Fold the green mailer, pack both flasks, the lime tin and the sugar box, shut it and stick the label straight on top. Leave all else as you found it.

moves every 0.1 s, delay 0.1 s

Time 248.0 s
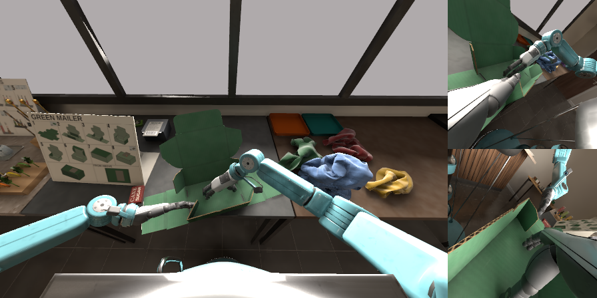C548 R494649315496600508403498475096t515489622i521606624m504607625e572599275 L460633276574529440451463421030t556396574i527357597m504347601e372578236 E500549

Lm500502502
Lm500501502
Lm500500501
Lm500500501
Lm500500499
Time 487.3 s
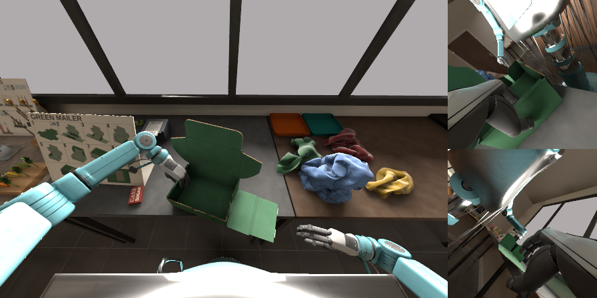C548 R566647275428564525439423521054t515513625i521581626m504581625e614587210 L454642320509600496409510540004t516470624i521452625m505452624e396584274 E500549

L499500500500498501500t501479494i499512495m500506497
L498500501500496501500t500493498i500504498m500502499
L498500501501495502500t500501500i500499500m500499500
L498500501501495502500t500501500m500499500
L499501500502497503500t500501500i500497501m500498500
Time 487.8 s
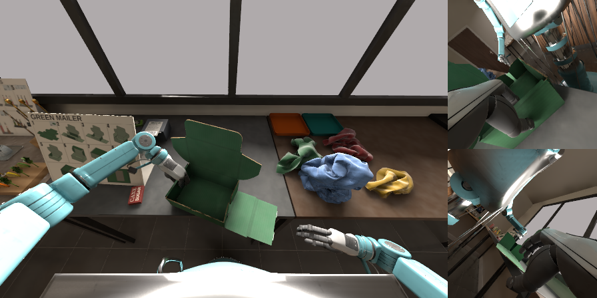C548 R566647275428564525439423521054t515513625i521581626m504581625e614587210 L453642321507600497407507535007t515473625i521452625m506451625e395584273 E500549

L500502501502499505500t501501500i500493502m500497500
L501503500502500506500t501503499i500490501m500492500
L501504500502500505500t500508499i500478499m500485500
L500505500502500505500t500512499i500477498m499480500
L500507500502500506500t499515500i500478499m499479500
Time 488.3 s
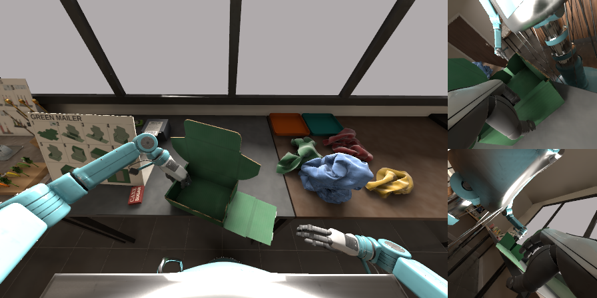C548 R566647275428564525439423521054t515513625i521581626m504581625e614588210 L453643321498600501406498533024t516478624i521439625m506440625e395584274 E500549

L501508500502500506500t500516500i500482500m499484500e502498503
L502509500502500505500t500517501i500483501m499481501
L501511500501500503500t500517500i500483500m499481500
L500513501t500514499i500485500m499482500
L499509501t500507500m500488500
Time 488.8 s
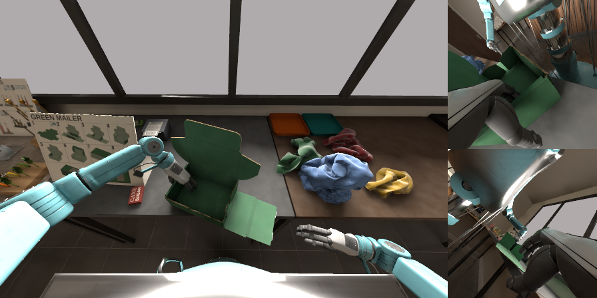C548 R566647275428564525439423521054t515513625i521581626m504581625e614588211 L453648321490599503406490533077t515503625i521411625m504411625e396584275 E500549

Lt500502500i500490500m500489500
Lt500498500i500491499m500492500
L500509498t500497500i500492499m500492500
hold
Lm499493501
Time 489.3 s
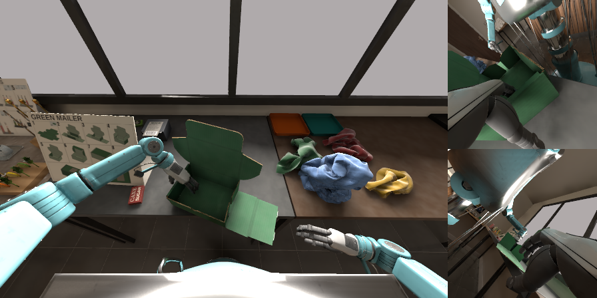C548 R566647275428564525439423521054t515513625i521581626m504581625e614588211 L453648322493600503406492533089t515506624i521399625m505403624e396584275 E500549

Li500501500m499492502
hold
Li500502500
R495508500500501501500 Li500503500
R490518499501501503500
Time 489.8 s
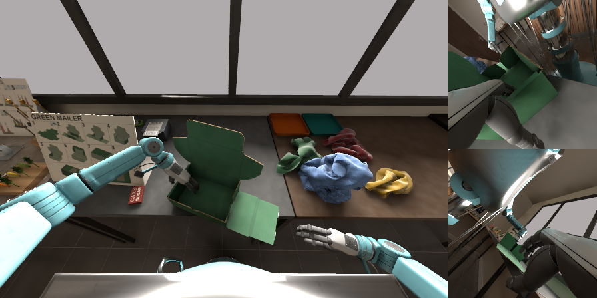C548 R566647275428564525439423521054t515513625i521581626m504581625e613589211 L453648322493600504406492533090t515505624i521399625m504402625e396585275 E500549

R486523498502502504500
R486524497502502504500
R485525498501501504500
R485526501501501504500
R485526503501501504500
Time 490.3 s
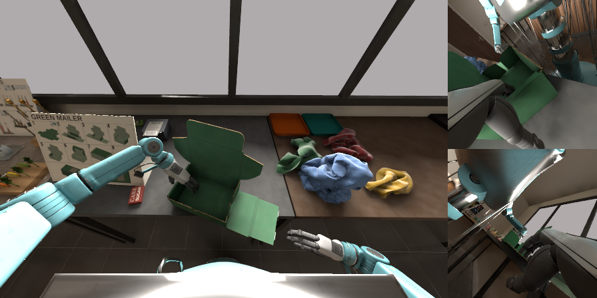C548 R560658274424558529445419520054t515513625i521581626m504581625e605598214 L453648322493600504406492533089t515505624i521401625m504402625e396585275 E500549

R485524505501500503500 Lm499493502
R482519508501500502500
R480515510501500502500
R477510511
R476505511
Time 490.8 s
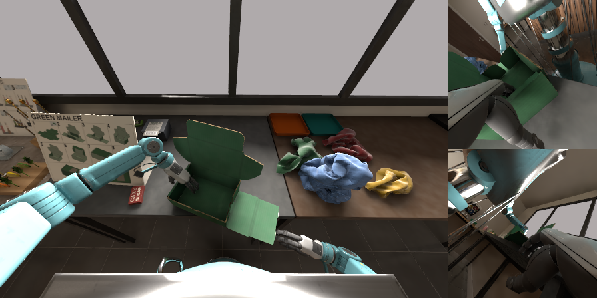C548 R549670277421552531451415518054t515513625i521581626m504581625e592608225 L453648322493600504406492533089t515505624i521401625m504402626e396584275 E500549

R483501508
Lm499492500
hold
hold
hold
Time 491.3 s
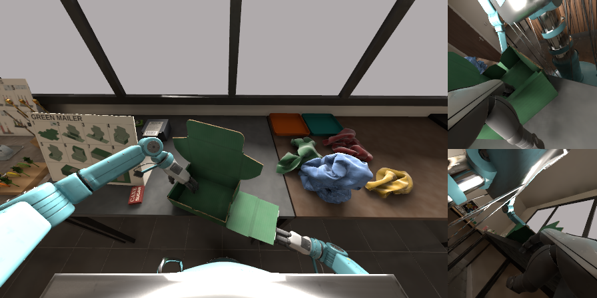C548 R543670280421553531451415519054t515513625i521581626m504581625e590609225 L453648322493600504406492533089t515505624i521401625m504401626e396584275 E500549

hold
hold
R501500501
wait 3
R501491501 Lm499493500
R500480501
R499475500
R498474500
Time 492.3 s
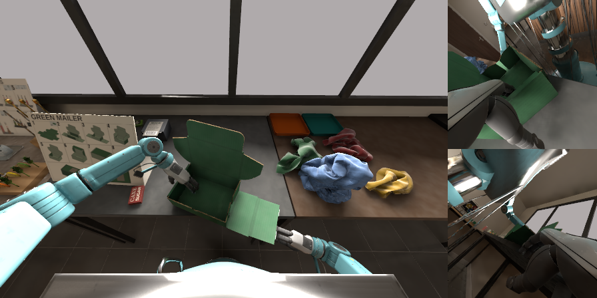C548 R544666280421553531450415519054t515513625i521581626m504581625e593607221 L453648322493600504406492533089t515505624i521401625m504401625e396584275 E500549

R498474500
R498473501
R497474503
R495475505
R493475506
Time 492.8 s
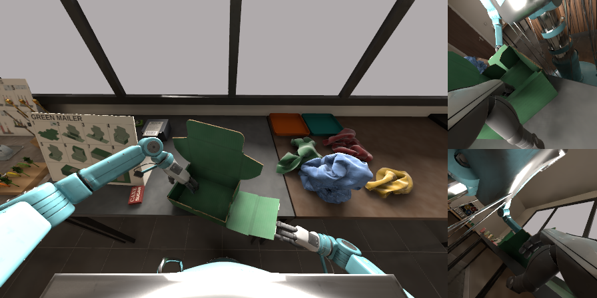C548 R542652280421553530450415519053t515513625i521581626m504581625e601601213 L453648322493600504406492533089t515505624i521401625m504401625e396584275 E500549

R492475507
R490478509
R488480510m500501500
R486481511
R485481512
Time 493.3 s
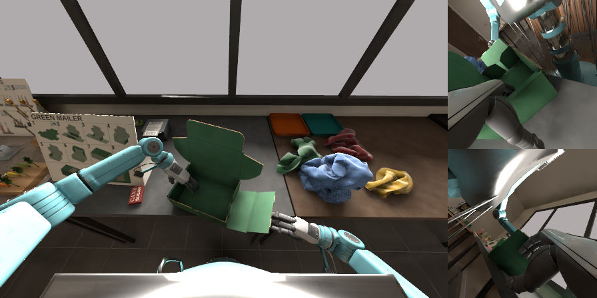C548 R537639284421553530450415519053t515513625i521581626m504581625e605597212 L453648322493600504406492533089t515505624i521401625m504401625e396584275 E500549

R484482512
R482484512e497504505
R481487512
R480489513m499502500
R480492513
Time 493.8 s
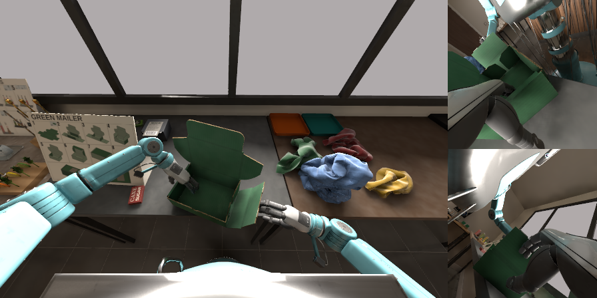C548 R528631290421553530450415519054t515513625i521581626m504581625e604599216 L453648322493600504406492533089t515505624i521401625m504401625e396584275 E500549

R479493514
R478494514m500501500
R477494513m501500500 Lm500494501
R477495512m501499500
R478496511
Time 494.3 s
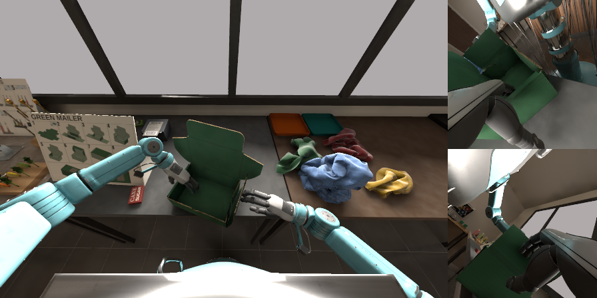C548 R517627296421553530451415519054t515513625i521581626m504583625e601602222 L453648322493600504406492533089t515505624i521401625m504401625e396584275 E500549

R486497507i501501499m500499500
R495499503
hold
hold
Lm499493501
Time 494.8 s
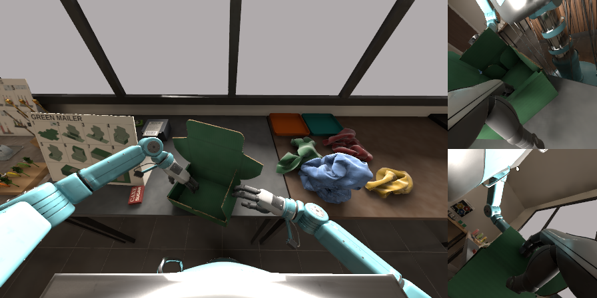C548 R511626299421553531451415519054t515513625i522581625m504581625e599604225 L453648322493600504406492533089t515505624i521401625m504401625e396584275 E500549

hold
R499501501i500501501
Ri499501501
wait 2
R494502504499500498500
R489503507498500496500
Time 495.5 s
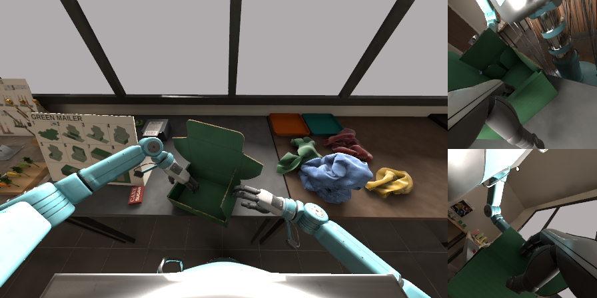C548 R511626299421553530451415518054t515513625i521581626m504581625e599604225 L453648322493600504406492533089t515505624i521401625m504401625e396584275 E500549

R487503508497500493500i500501500
R488502506496500490500
R491502505496500489500
R493502504496500489500
R494503503495500489500
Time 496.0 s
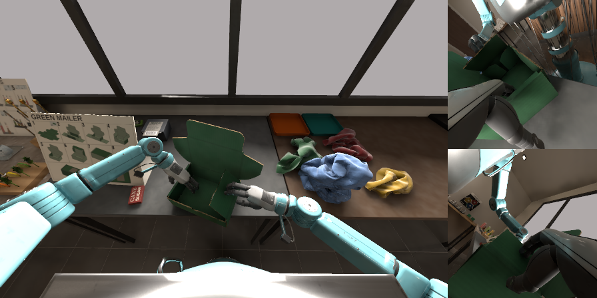C548 R505628302428564527440423523053t515513625i521582626m504580625e603601235 L453648322493600504406492533089t515505624i521401625m504401625e396584275 E500549

R495503502495500489500i500499500m500502501
R496502502496499491500e514474538
R497501502497499493500
R495501501498499495500
R497501501497500495500
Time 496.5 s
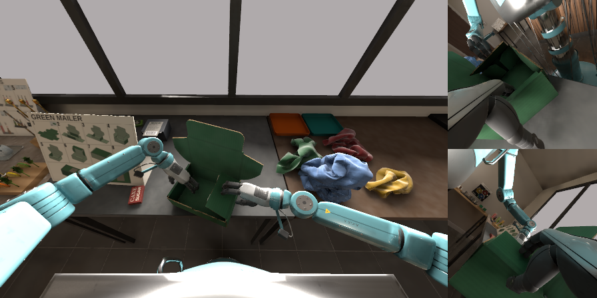C548 R503629302441578522427437527053t515513625i521581626m504581625e611586258 L453648322493600504406492533089t515505624i521401625m504401625e396584275 E500549

R498503501496500493500m499502501
R501504503496500490500 Lm499493501
R499506502496500489500
R498506502496500489500
R498507502495499488500m500499500
